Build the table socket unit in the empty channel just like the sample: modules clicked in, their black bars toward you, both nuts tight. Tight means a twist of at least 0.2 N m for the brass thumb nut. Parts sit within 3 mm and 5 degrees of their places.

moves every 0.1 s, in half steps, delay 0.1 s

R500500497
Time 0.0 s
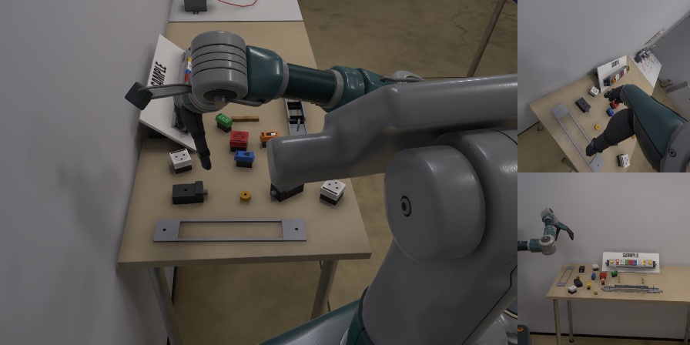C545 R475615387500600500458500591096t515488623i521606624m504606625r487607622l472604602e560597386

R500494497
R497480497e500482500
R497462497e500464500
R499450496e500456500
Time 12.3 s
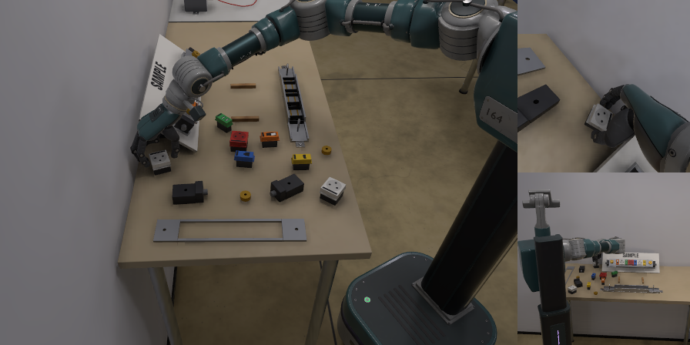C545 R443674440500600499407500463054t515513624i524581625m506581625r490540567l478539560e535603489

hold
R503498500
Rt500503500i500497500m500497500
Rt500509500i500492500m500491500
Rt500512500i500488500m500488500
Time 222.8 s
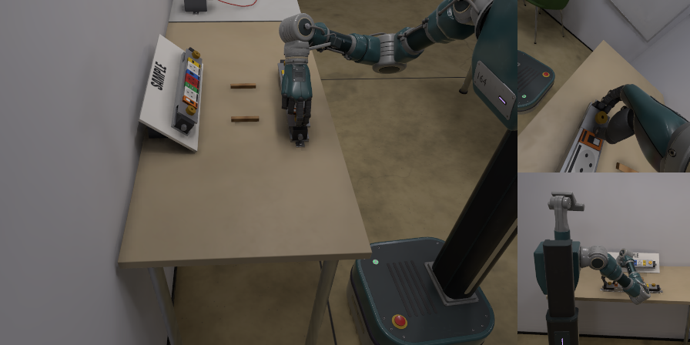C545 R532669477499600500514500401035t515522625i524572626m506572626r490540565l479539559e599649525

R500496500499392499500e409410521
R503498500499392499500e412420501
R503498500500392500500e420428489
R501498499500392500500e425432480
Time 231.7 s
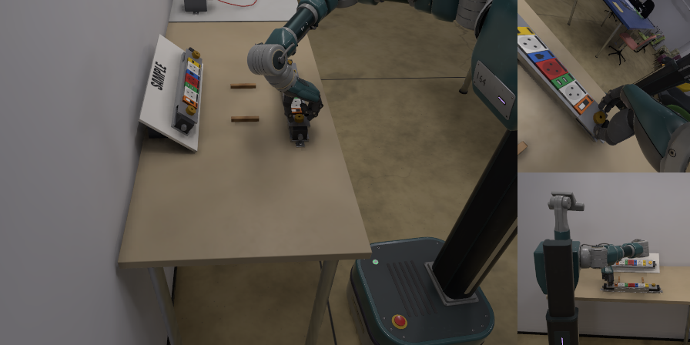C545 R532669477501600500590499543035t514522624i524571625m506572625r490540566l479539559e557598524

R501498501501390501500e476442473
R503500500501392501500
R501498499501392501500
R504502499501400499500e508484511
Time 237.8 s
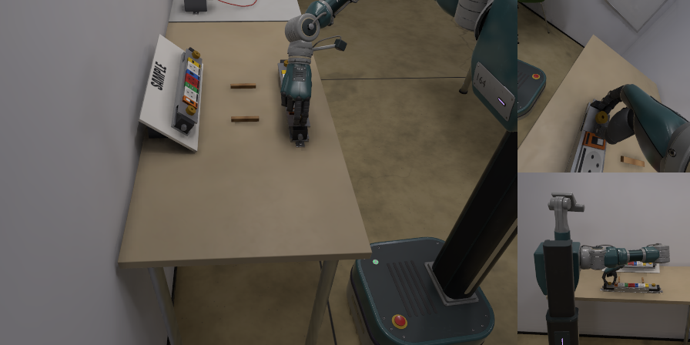C545 R532670477500600499497499400033t515523624i523571626m505570625r490541558l478540553e589592549

R500498497500400500500m500499500r500500502l501500502
R500498497501398501500r500500502e422502448
R501498499501398501500m500498500r500500502l500500502
R500496500503398500500r500500502l500500502
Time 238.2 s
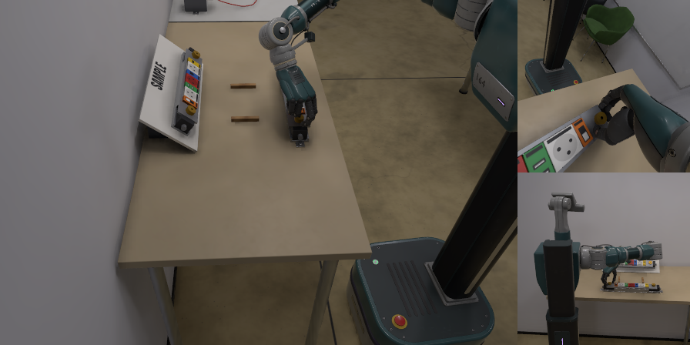C545 R532669477500600499565499424036t515522624i523572626m506573625r490541563l479540557e573594540

R500498500503398500500r500500502
R500500500503398500500
R501500499503398500500r500499501l500500501e456490451
R501500499501398501500r500499501
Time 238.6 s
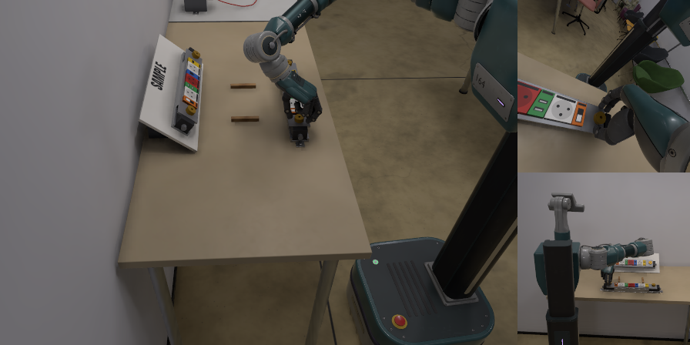C545 R532669478501600499599499489035t515522624i523572626m506572625r490541565l478540559e560594529

R501500499501398501500
R501500499501398501500l501499500e478486471
R500498497501398501500e478466471
R501498499501398501500
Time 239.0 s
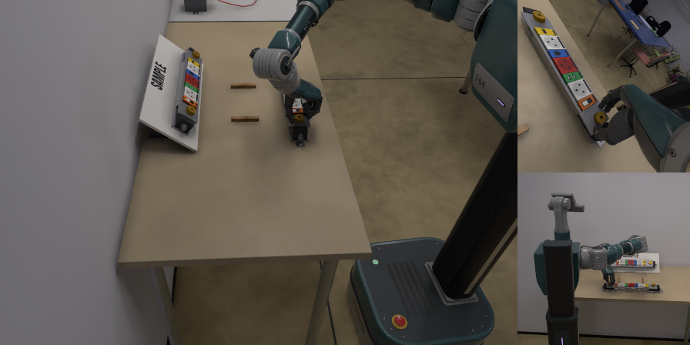C545 R532669478501600499579500561035t515522624i523572626m506571625r490540566l478539559e554592521

R503498497501400501500e496476493
R504500499501400501500
R501500499501400501500
R504500499500402500500
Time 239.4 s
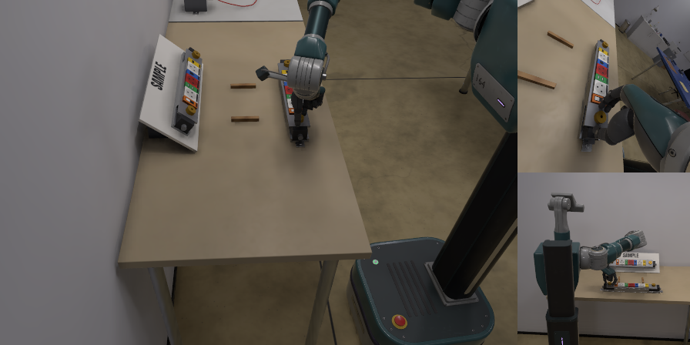C545 R531669478500600500515500599035t515522624i523572626m506571625r490540566l479539559e553586519

R504500499500410500500
R504500499501422501500
R503500497501444501500
R501502499500466500500e521504524
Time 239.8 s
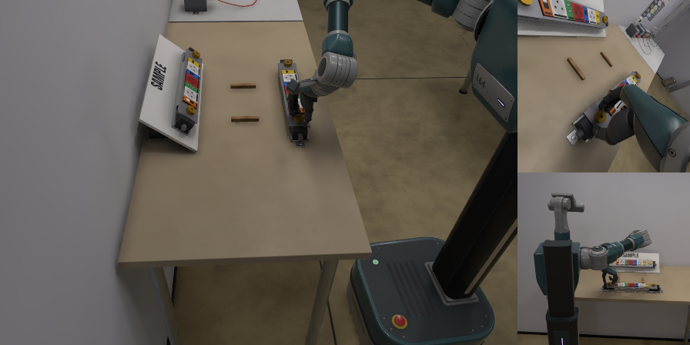C545 R531670478500600501450499587035t515522624i523572626m506571625r490540566l479539559e558583526

R501502499500484500500
hold
hold
R501498499500504500500t500502501i500497500m500498501
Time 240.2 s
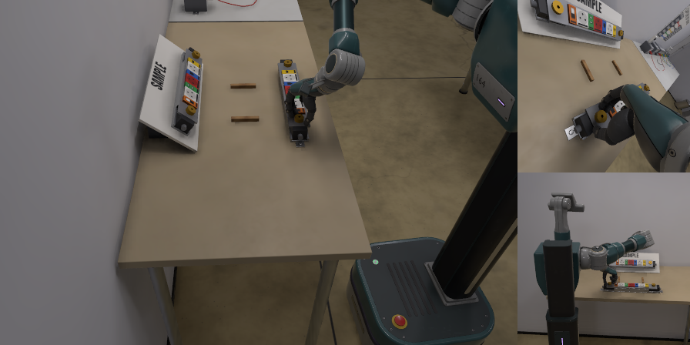C545 R531670477500600501437499578035t515522624i523572626m506571625r490540566l479539559e560583529

R500498500500508500500t500507501i500491500m500493501
R500498500499516501500t500512500i500487500m500488500
R501500499500526500500i500491500m500491500
R501500499500546500500t500507497i499497498m500497498r500500499
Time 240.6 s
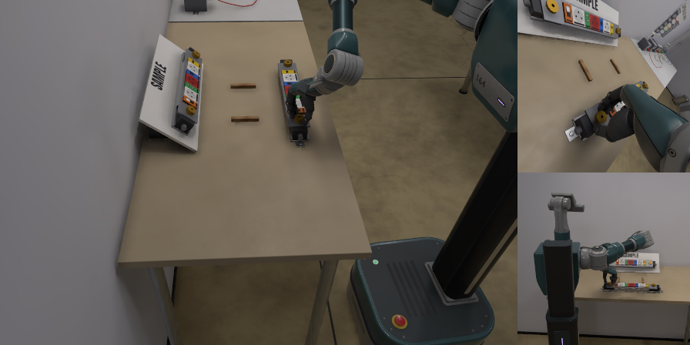C545 R531670478500600500442500581022t515528625i524565626m506565626r490540566l479539559e560584528

R501500496500568500500t502518493i498493496m500494496r500500497l500501498
R501500496500586500500t504526490i498489495m499490494l501500497
R501498499500596500500t503519494i499490497m499492497r500500497l501500497
R501498499500600500500t504521493i498488496m500491496r500500497l501500498
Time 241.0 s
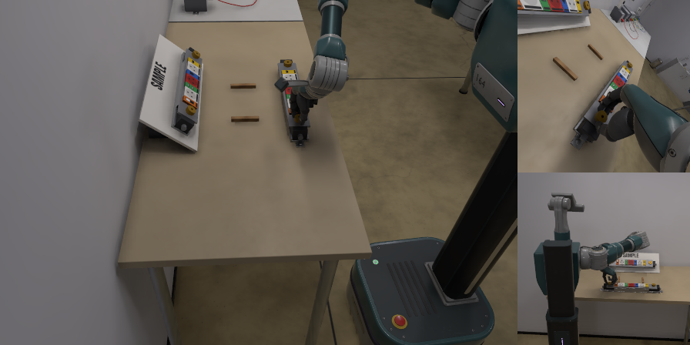C545 R531670477500600500485500599017t514531623i524564625m506563625r490540563l479539557e555587522

R503498500501602499500t504523491i498487496m500490495r500500497l500500498e486502483
R503496500500602500500t505526489i497486495m500488494r500500497l500500498e492492491
R503496500500602500500m500489495r500500497l500500498
R504498501500602500500t504528489i497484495m500487495l500501498
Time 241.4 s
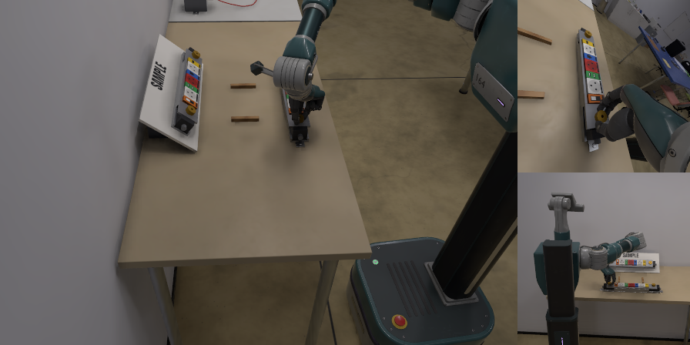C545 R531670477500600501557499582016t515532623i524563625m506562624r490540560l479539555e552589519

R503496503500602500500r500501498l500501498
R504498501500602500500e525506534
R504498501500600500500
R504498501499600501500r499501499l500501499
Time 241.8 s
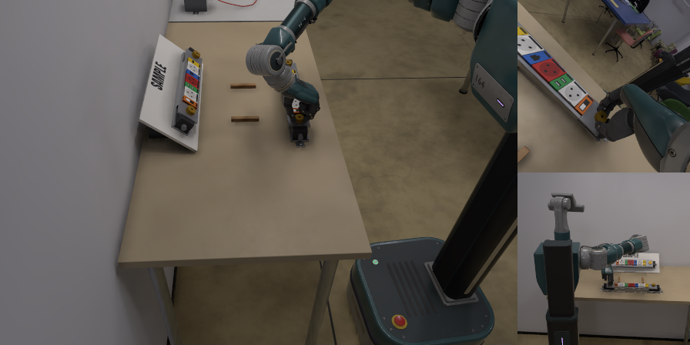C545 R531670478501600501598499519016t515531624i524562625m506562625r491541557l479540552e556591524

R504498501499602501500
R504498501500602500500
R504498501500602500500t505529488r500502499l500501499
R506498500499602501500
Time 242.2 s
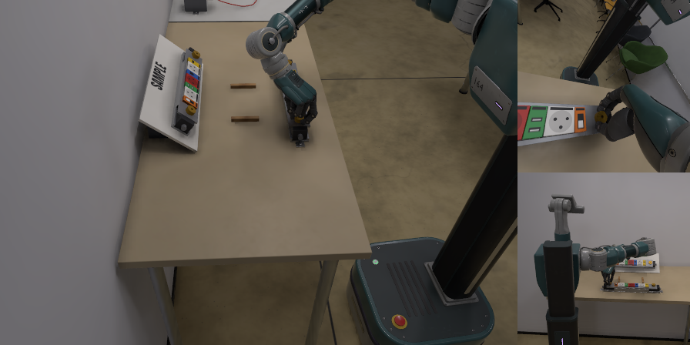C545 R531670478501600500584499446016t514531624i524562625m506562625r490541557l478541551e566593535

R506498500500602503500
R506498500501602501500e581490550
R506498500500600500500
R506498500500592503500t507529488
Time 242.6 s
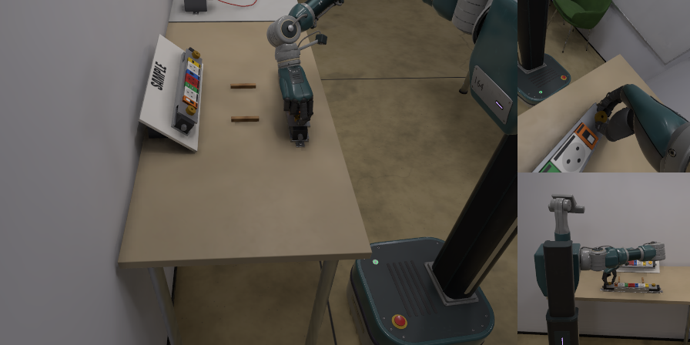C545 R531670477501600500524500403016t514531624i524562625m506562625r490543556l478542550e582593546

R506498500500578503500
R504498499500556503500
R506498497500534503500
R506498497500514503500
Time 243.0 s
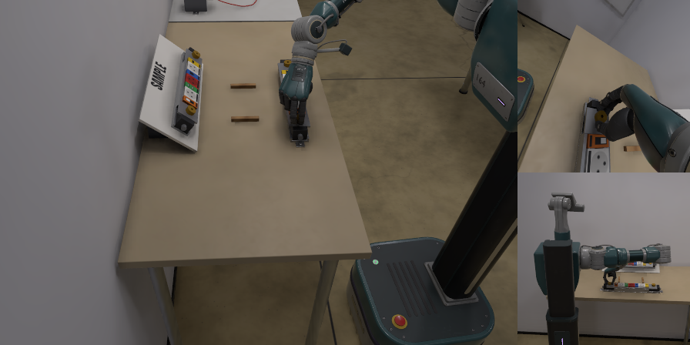C545 R531670478501600499467499406016t515532624i525563626m506562625r490543556l478542550e594591551

hold
R506498497501500501500
hold
hold
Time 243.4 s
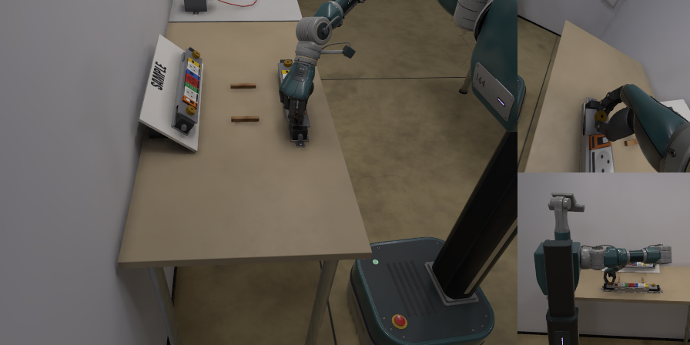C545 R531670478500600499460499409016t515532624i525563625m506562625r490543556l478542550e595591552

R506498497501494501500t504522492i497488495m499490495
R506498497501492501500t501508498i499496499m500497499
R504498499500490500500t500499500i500501500m500501500
R503498497500488500500t500499500m501501500
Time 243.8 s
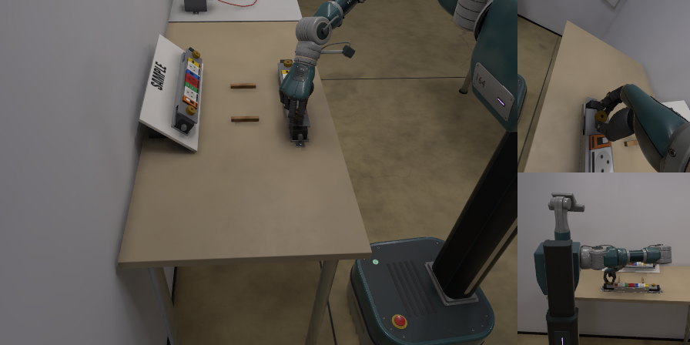C545 R531670478500600499461499408017t515531624i524563625m506562625r490543556l478542550e595591552

R504498496501482501500t500498500i500501500m500501500
R506496497501472501500t500498500i500502500m500502500
R504496499501450501500t500495500i500505500m500506500r500499501l500499501
R501498499500426500500t500493500i500507500m501508500r500499502l501497503
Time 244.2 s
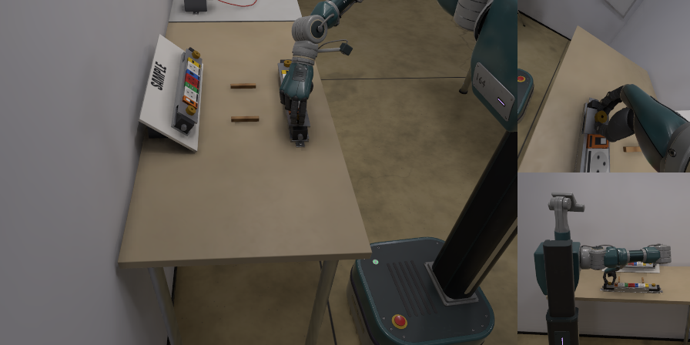C545 R532670477500600499474499403022t515529624i525565626m506566626r490543556l478542550e593592551

R499498499500408500500r500498506l500499504
R499498499500396500500i499502500m500502500r500499504l501498504e419500456
R500496497500390500500l501499505
R500496497501388501500r500498503
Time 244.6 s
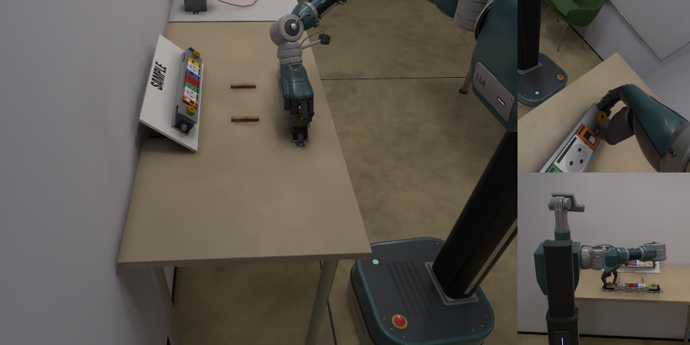C545 R532669478500600499538499407035t515522624i524572626m507573625r490541561l478540555e580593544

R500498497503388500500r500498503l500501503
R501498499503390500500r500499503l500500502
R501500499503390500500
R501500499501390501500r500501501e447494442
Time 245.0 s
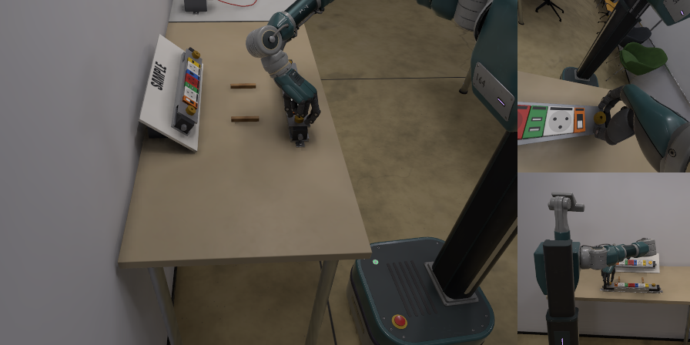C545 R532669478501600499594499465035t515522624i524572626m506572625r490539564l479539559e564593532

R500498497501388501500r500501501
R501498499501388501500r500501501
R501500499503390503500e478486471
R501500499503390503500
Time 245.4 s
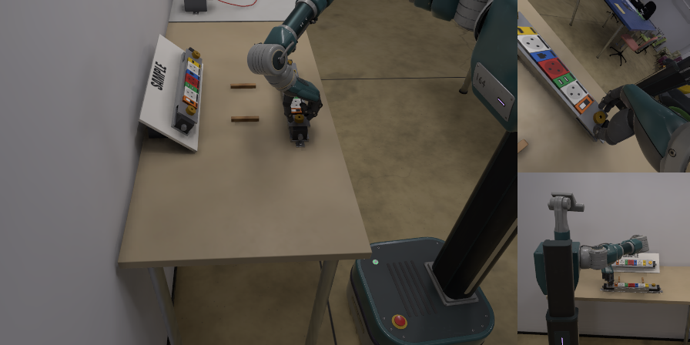C545 R531669478501600499589499545035t515522624i524572626m506572625r490540565l479539559e555592522

R501500499501390501500
R503500497501390501500e500482500
R503500497501390501500
R503500497501392501500
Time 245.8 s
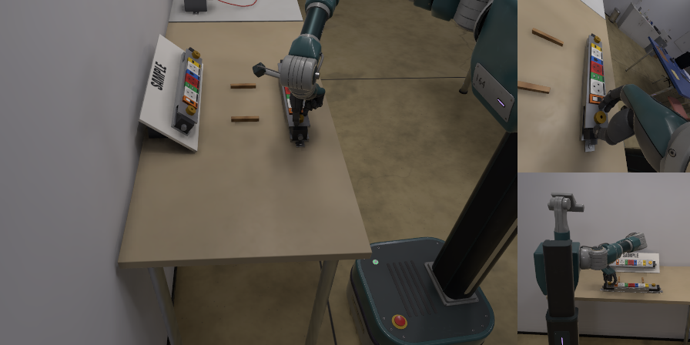C545 R531669478500600500527500596035t515522624i524572626m506572625r490540566l479539559e553588520

R504500499500402500500e523478530
R504500499500416500500
R503500497501440501500
R504502499501464501500
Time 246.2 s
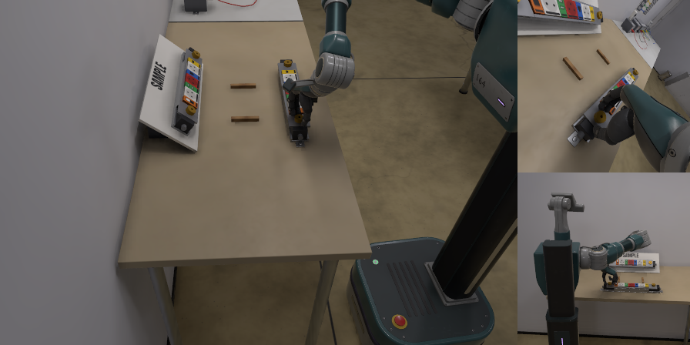C545 R531669477500600500456500590035t515522624i524572626m506572625r490540566l479539559e558584525

R501500499500482500500
R501500499
hold
hold
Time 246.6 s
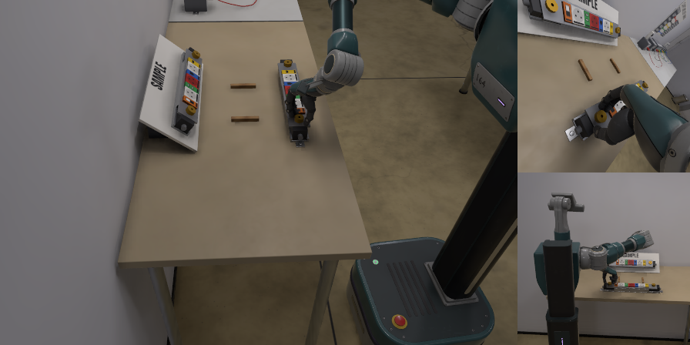C545 R531670477500600500441500581035t515522624i524572626m506572625r490540566l479539559e560583528

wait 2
R501498499500504500500t500505501i500493500m500494500
R501498499500508500500t500510501i500488500m500489500
R501498499501514501500t500512500i500487500m500488500
R501498499500524500500t500506500i500495500m500494500
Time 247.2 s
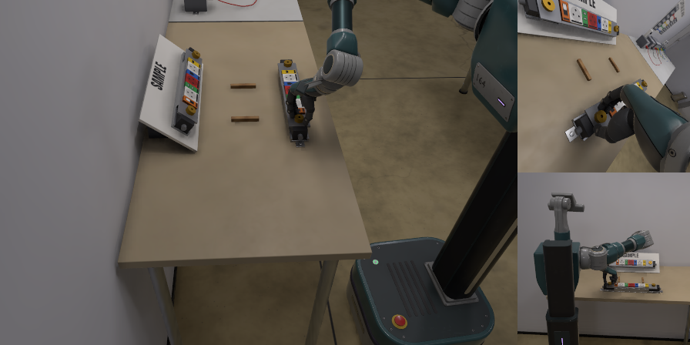C545 R531670478500600500443500582025t515526625i524566626m506567626r490540566l479539559e559584528

R503500497500546500500t501506498i499494498m500497498
R503500497500568500500t503518494i498489496m500492496r500500498l500501498
R501500496500584500500t504529489i497484494m499487494r500500497l501500497e477516470
R500498497500594500500t505531487i496482493m499485493l501500497
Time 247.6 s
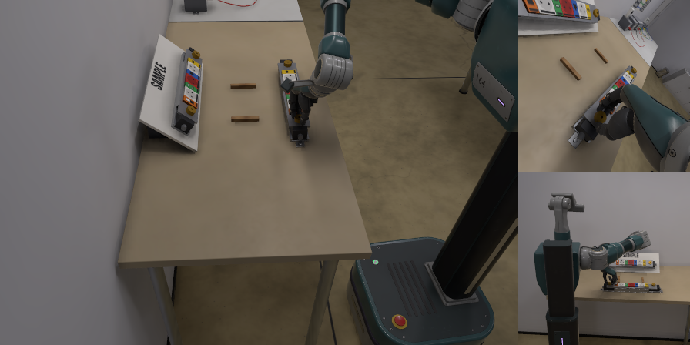C545 R531670478500600500473499596018t514530625i525562626m506563625r490540565l479539559e556586523

R501498499500600500500t505531487i496481493m499485493r500500497l501501497
R500498500500600500500r500500497l501500498
R500498500500600500500r500500497l500500498e500512500
R503498500500600500500t506531487r500500497l500500498
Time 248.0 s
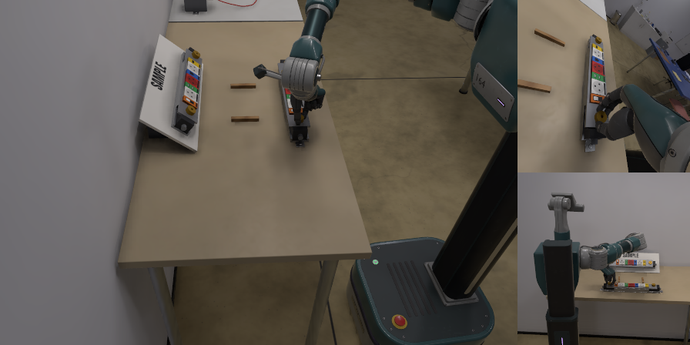C545 R531670478500600501544499590015t513532624i525561626m506562625r490540561l479540555e553590519

R503498500500600500500
R501498501500600500500t507530487r500501498l500501498
R501498501499600501500
R503498500499602501500t507529488i496483493m500487494r499501498e533506540
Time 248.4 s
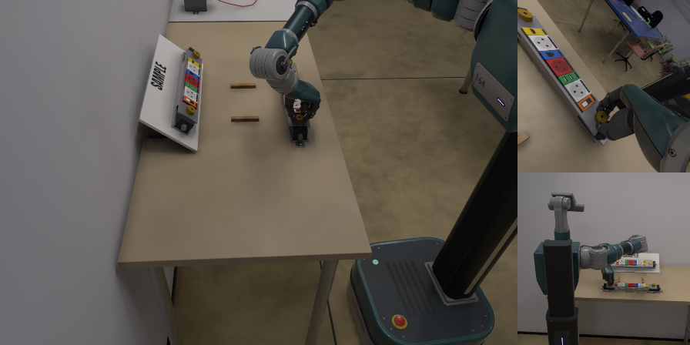C545 R531670478501600501593499535015t513531624i525561626m506562625r491540558l479540553e555593522

R503498500500602500500
R504498501500600500500r499501499l500501499
R504498501499600501500
R504498501500600503500
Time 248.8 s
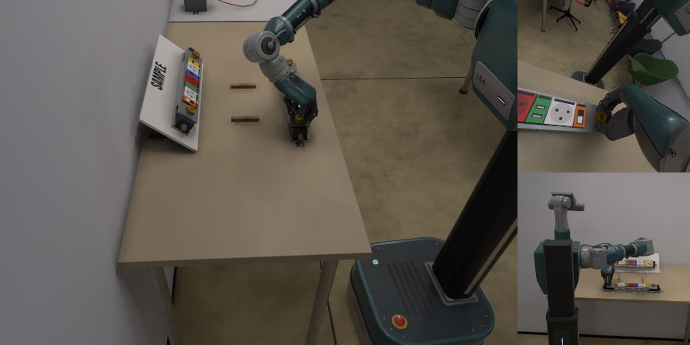C545 R531670477501600500592499461015t514531624i526561626m506562625r490541557l478541552e564594532

R504498501500600503500r500502499
R506498500499600501500
R506498500499600501500
R506498500501600501500t508529488
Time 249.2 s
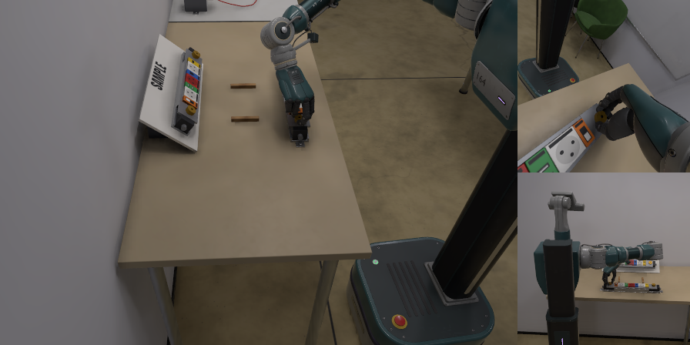C545 R531670477501600500541499409015t513531624i526561626m506562625r490543556l478541551e579594544

R506498500501590501500
R506498500500576503500
R506498497499556501500
R506496497499534501500i495481493
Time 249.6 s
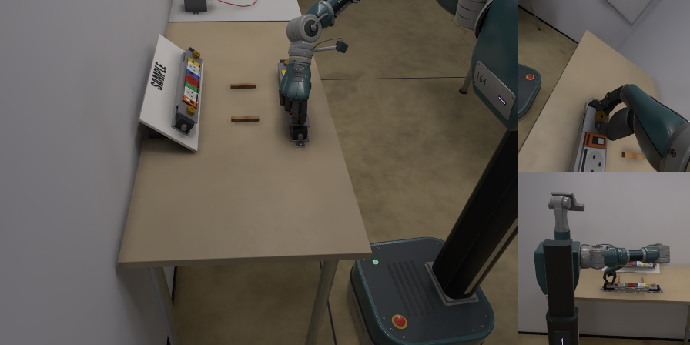C545 R531670478501600500475500403015t515532624i526562626m506562625r490543556l478541551e592592551

R506496497501514501500
hold
hold
R506498497500496503500t505522492i496485495m500490496
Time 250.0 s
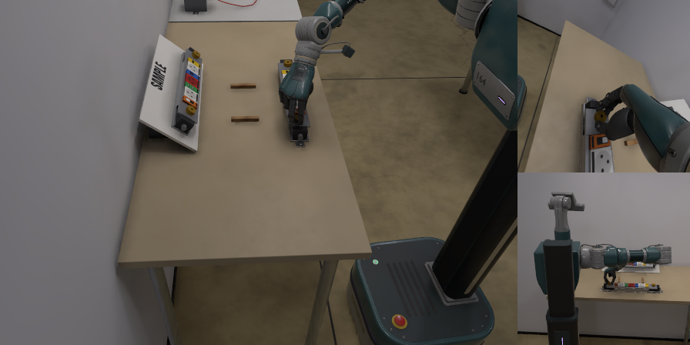C545 R531670478501600499460499408015t515532624i526562626m506562625r490543556l478541551e595592552

R506498497500492503500t502507498i498495499m500497499
R506498497501490501500t500499500i500501500m500501500
R506498497501490501500t500499500m500501500
R506498497501482501500t500499500i500501500m500501500
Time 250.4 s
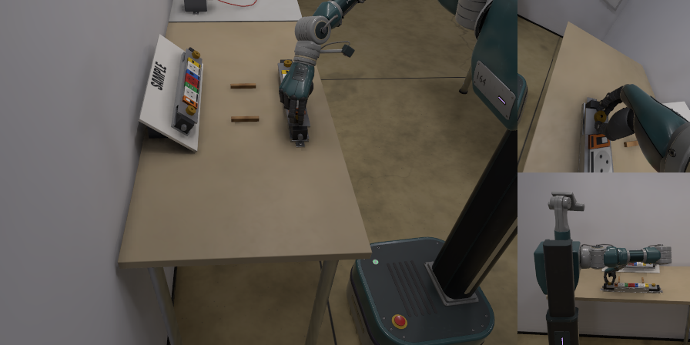C545 R531670478500600499463499407018t515531624i525563627m506563626r490543556l478541551e595592552

R504496499501472501500t500498500i500502500m500502500
R503496497501450501500t500495500i500506499m500505499r500499501l500499501
R503496497500428500500t500492500i500510498m501510499r500499502l501498503e449502479
R501498499501410499500i498507499m501510499r500498506l501498505
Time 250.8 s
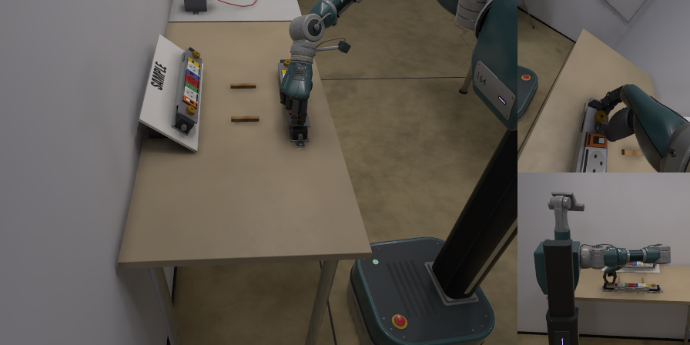C545 R532669478500600499484499401024t515528624i526566626m506567626r490543556l478541551e592592550

R499498499500398500500i498502500m500503500r500499504
R501500496500394500500m500498500r500497504e413506447
R501498496501392501500r500498504l500500502
R499496499501392501500
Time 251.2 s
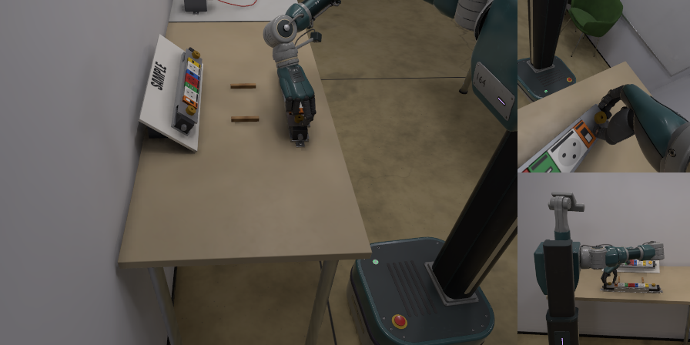C545 R532669478501600499553499415036t515522624i524572625m506573625r490541561l479539556e576593542

R501498499503392500500l500500502
R501500499503392500500r500501501l500500502
R501500499503392500500r500501501e447492442
R501500499503394500500r500501501
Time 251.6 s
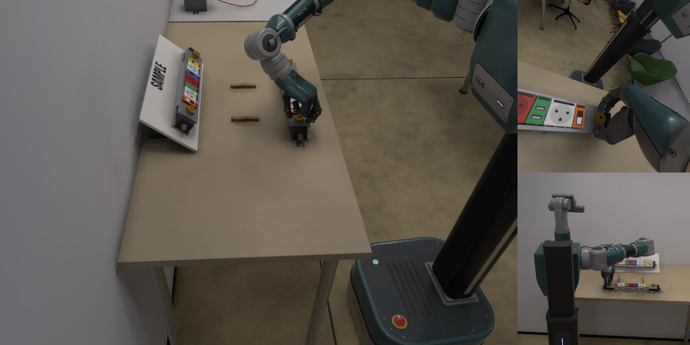C545 R531669478501600499598499479036t515521624i524572626m506572625r490539565l478539558e562594530

R503500497503394500500
R501502499503392503500
R501500499503392503500
R501498499501392501500
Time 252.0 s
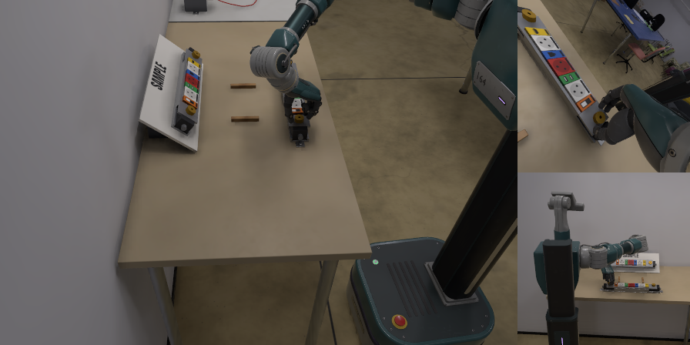C545 R531669478501600500583499556036t515521624i524572626m506572625r490540566l478539559e554592521

R501500499501394501500e494478494
R503500497501404501500
R503500497500418500500
R501502499500442500500
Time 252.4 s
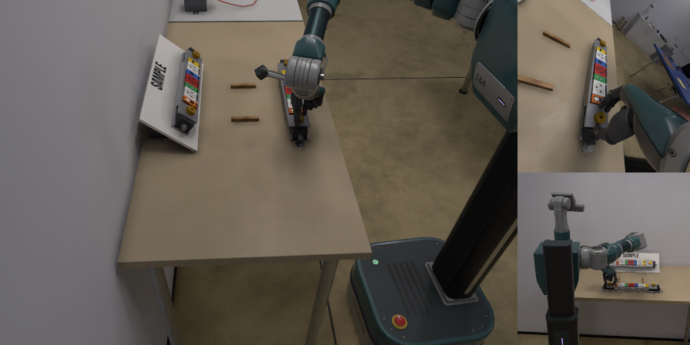C545 R531669478500600501521499598036t515521624i524572626m506572625r490540566l478539559e553588520

R501502499501466501500
R501500499501484501500
hold
hold
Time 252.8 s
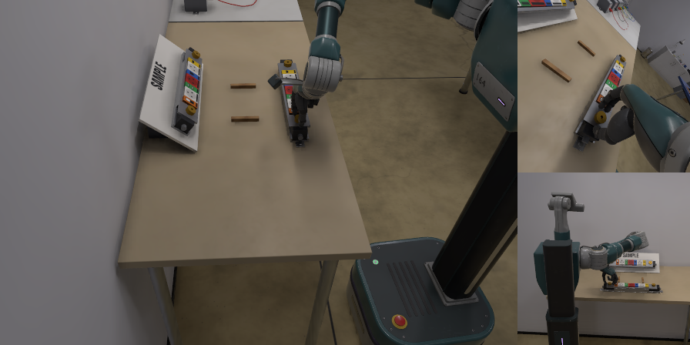C545 R531670478500600501490499600036t515521624i524572626m506572625r490540566l478539559e554587522

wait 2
Rt500506500i500494500m500495500
Rt500511500i500488500m500489500
Rt500512500i500487500m500489500
Rt500503499i500498499m500499499
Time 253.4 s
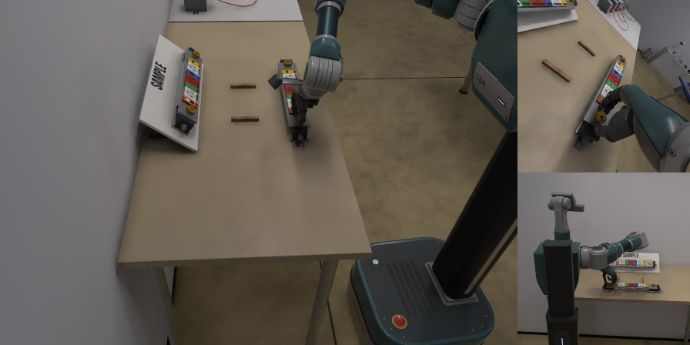C545 R531670478500600501490499600021t515528625i524564626m506564625r490540566l478539559e554587522

Rt501511496i499496498m500498498r500500499l501500499
Rt503523492i498491496m499492496r500500497l501500497
R501500499500500500500t503529488i498486495m499488495
Rr500500497l501500497
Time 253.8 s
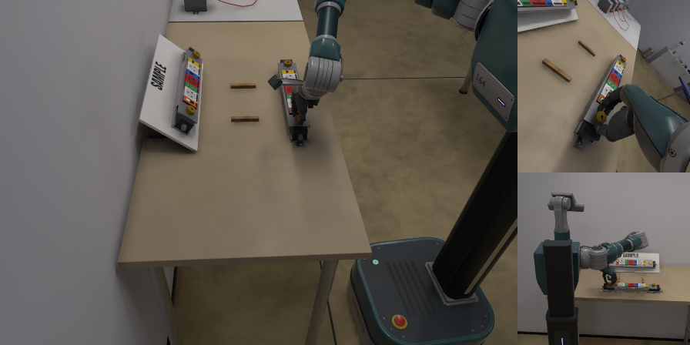C545 R531670477500600501490499600018t515530624i524563625m506563624r490540564l479539557e554587522

Rt504529489i497485495m500488495r500500497
Rl501501498
Rr500500497l500500498
Rm499488495l500500498
Rr500501497l500500498
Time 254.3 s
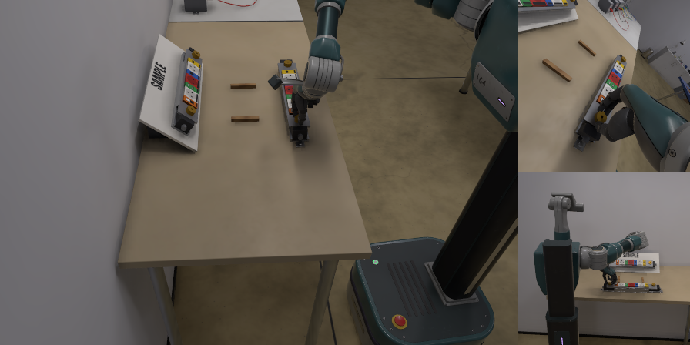C545 R531670478500600501490499600017t514531624i523563625m507563624r490540560l479540554e554587522

hold
hold
R503498500500508500500t504529488r499501499l500501499
R504500499500516500500
